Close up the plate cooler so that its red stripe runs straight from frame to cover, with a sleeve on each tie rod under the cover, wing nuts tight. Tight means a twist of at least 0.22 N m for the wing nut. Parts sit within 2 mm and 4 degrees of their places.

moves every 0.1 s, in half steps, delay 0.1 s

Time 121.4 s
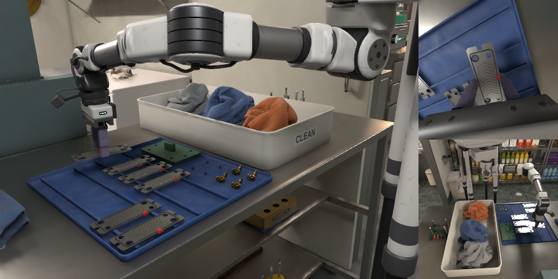C519 R431584468499600500451500587049e494511404

R600462586498556499500
R600464586500556500500
R600464586501558498500
R601464585500558497500
R600462586498558499500
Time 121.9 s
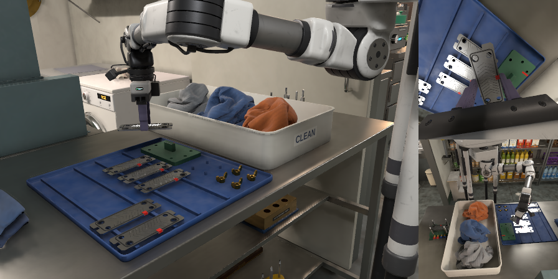C519 R457575490499600500500500600049e494504407

R599462585500556500500
R599462585501556498500
R600464583501556498500
R600464583500556500500
R600466586500556500500
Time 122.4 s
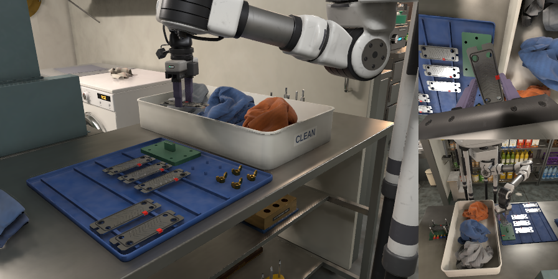C519 R482565512500600500549500587049e491499420

R600470586498556499500
R600478586498556499500
R602484587501556498500
R603488589501556498500
R603492589500556500500e510512608
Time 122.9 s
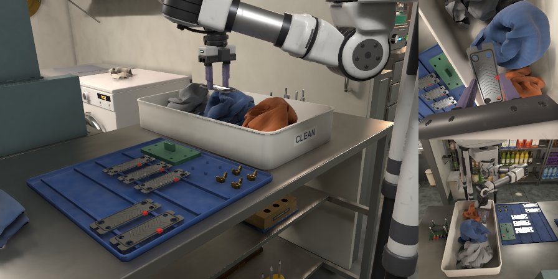C519 R508559535500600500585500552049e489496444

R603496586500558500500
R602500587501556498500
R602502587501556498500
R603508589500556500500
R603514589502556501500
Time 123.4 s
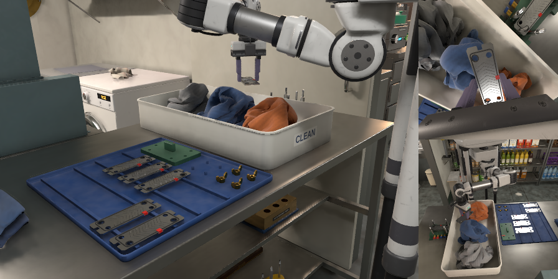C519 R535558558500600499600500503049e494499474

R602518587503556500500
R600526586501556498500
R599534585501556498500
R596542582502556501500
R588546576502552501500
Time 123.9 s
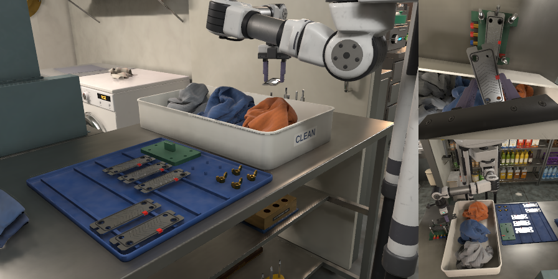C519 R561565581500600499589499454049e511505502

R570542560501542498500
R546534542501530498500
R521520521503516500500
hold
hold
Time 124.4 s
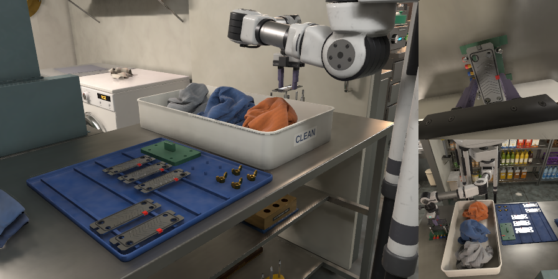C519 R574573592500600500572500431049e526512516

hold
R499514502
R499530502498500499500
R500532500
R500526500
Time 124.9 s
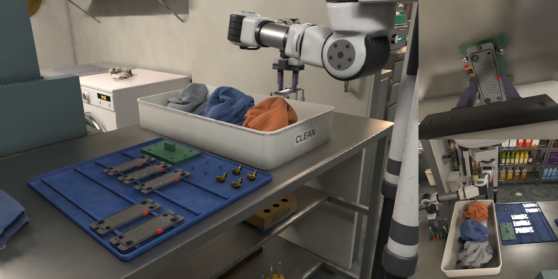C519 R574577592500600499572499431049e525513516

R500528500
R498538499
R500544500
R500544500
R500530500
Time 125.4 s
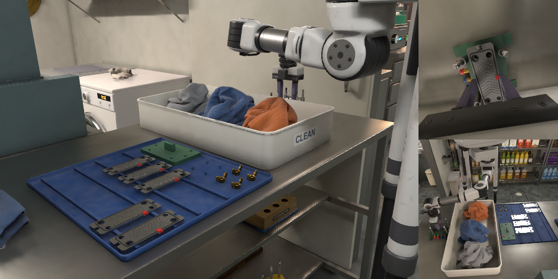C519 R574586592500600499572499431049e525518516

R500516500500500500514
R500504500500500500505
hold
hold
hold
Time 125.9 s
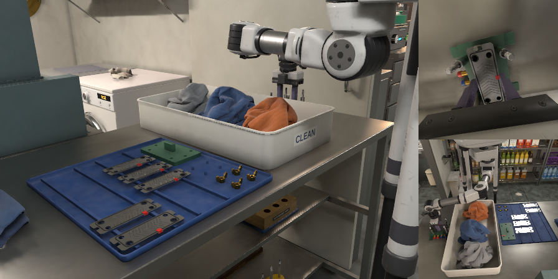C519 R574589592500600499572499431054e525520517

hold
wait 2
R498468499
R497432495
R486402477
R471394454
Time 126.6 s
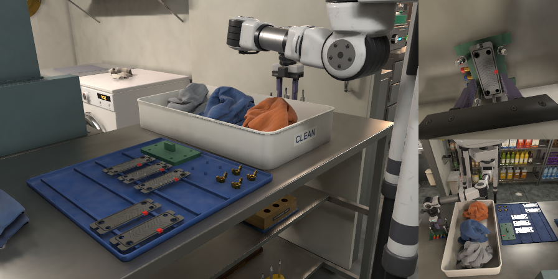C519 R573580591500600499572499431054e525517516

R453412426
R440436404
R432458389
R428470385
R427482382e422488388
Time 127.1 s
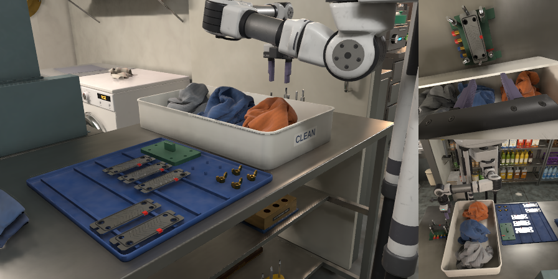C519 R560562569500600500572500431054e508504499

R427488382e429500383
R429492381
R429492381
R429494381499500502500
R429496381
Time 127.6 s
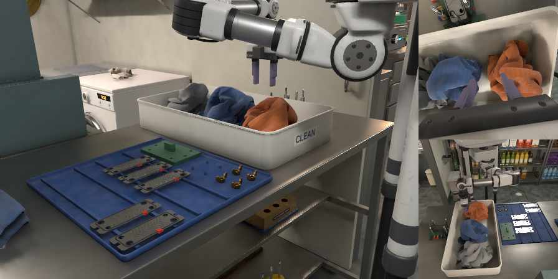C519 R542559539500600500572500431054e491503467

R430500379
R430504379
R430510379
R431516380497502500500
R431522380
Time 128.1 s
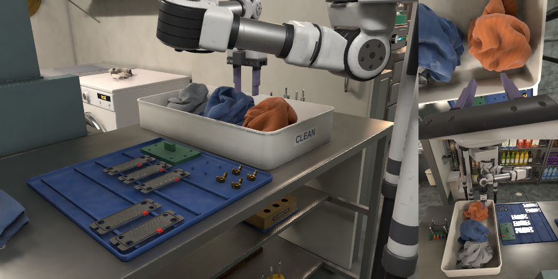C519 R524560508500600501572500431054e488506429

R433526382e544546348
R433528382
R434530383
R434532383
R436532381
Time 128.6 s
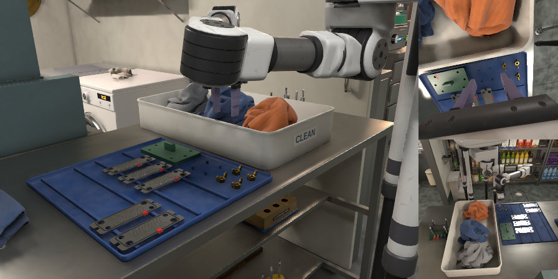C519 R508566477500600500571500430054e501517390

R436532381
R436532381
R434534383
R436534381
R437532383
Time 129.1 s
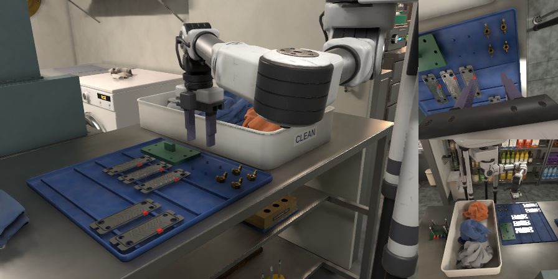C519 R492575447500600500571500430054e526526366

R437532383e570522465
R436532381e560522473
R436532381
R437534386
R442536392499502502500
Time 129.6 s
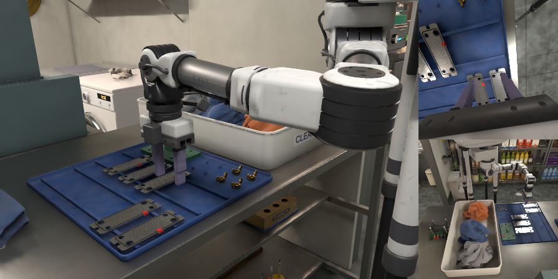C519 R476583416500600500571500430054e544531357

R455538417
R470536446
R486524477
R495510493
hold
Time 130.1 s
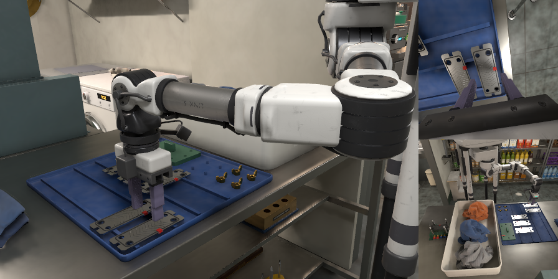C519 R468591400500600500571500429054e547533356

hold
hold
R499500502
R497500500
R497500500
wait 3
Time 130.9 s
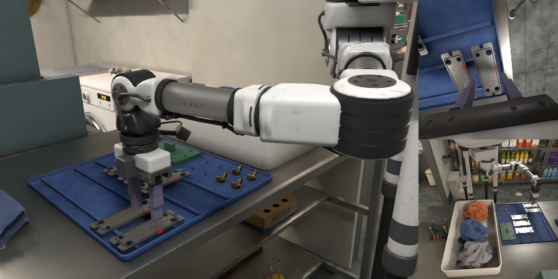C519 R468591400500600500571500429054e547533356

R512524489497500495500
R521546481494500492500e508520499
R517544483494500495500
R505526494
R500512500
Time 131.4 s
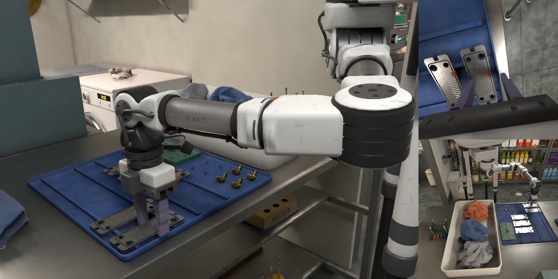C519 R471599398503600497571495429054e548536356

R497504503
R495504506
R492504509
R493504508
R497500503
